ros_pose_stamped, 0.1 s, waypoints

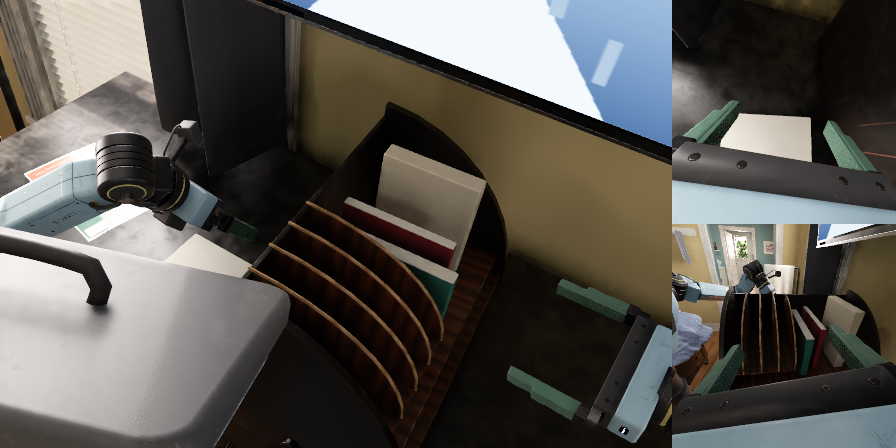R 461 -240 1275, 9 99 -12, 96 -5 27, 110. L 491 242 1142, 61 -18 -77, -17 -98 10, 110. Camera -2 -213 1812, 62 32 -71, 53 -84 8
right_pose: {position: {x: 0.4606, y: -0.2404, z: 1.2749}, orientation: {x: -0.478, y: -0.577, z: -0.546, w: 0.373}}
right_gripper: {position: 0.1100}
left_pose: {position: {x: 0.4908, y: 0.2415, z: 1.1422}, orientation: {x: 0.939, y: -0.061, z: 0.328, w: 0.077}}
left_gripper: {position: 0.1100}

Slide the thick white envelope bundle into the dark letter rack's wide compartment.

right_pose: {position: {x: 0.4607, y: -0.2405, z: 1.2749}, orientation: {x: -0.478, y: -0.577, z: -0.546, w: 0.373}}
left_pose: {position: {x: 0.5013, y: 0.2430, z: 1.0827}, orientation: {x: 0.971, y: -0.007, z: 0.238, w: 0.013}}
